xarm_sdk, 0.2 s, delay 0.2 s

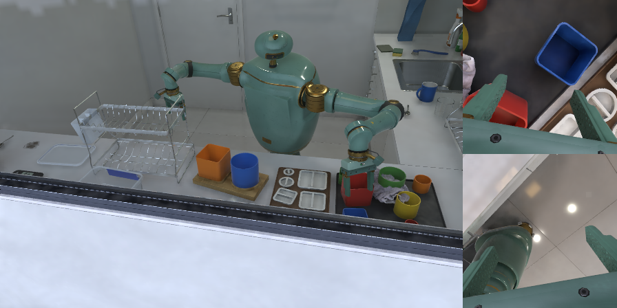R 419 -386 131, 0 0 -100, 0 -100 0, 110. L 374 610 136, 16 24 -96, 88 -48 3, 81. Base. Camera 1330 998 994, -55 -60 -57, -70 71 -7
right.set_servo_cartesian([418.6, -385.7, 130.7, 180.0, 0.1, 0.0])
right.set_gripper_position(850)
left.set_servo_cartesian([373.5, 609.7, 136.4, 178.3, -16.9, 62.0])
left.set_gripper_position(624)
base.move(0.0, 0.0, 0.0)

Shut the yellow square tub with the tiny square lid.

right.set_servo_cartesian([419.0, -385.8, 130.8, 180.0, 0.0, 0.0])
left.set_servo_cartesian([330.8, 588.6, 148.8, 179.5, -9.5, 77.1])
left.set_gripper_position(547)
